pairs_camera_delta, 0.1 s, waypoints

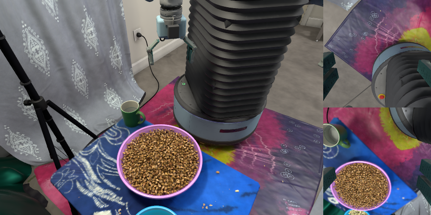R 32 -156 648, 3 75 66, 99 -11 8, 120. L 567 -136 599, 3 75 66, -99 11 -8, 120. Camera 880, -3 -75 -66

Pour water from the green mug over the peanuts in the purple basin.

noop
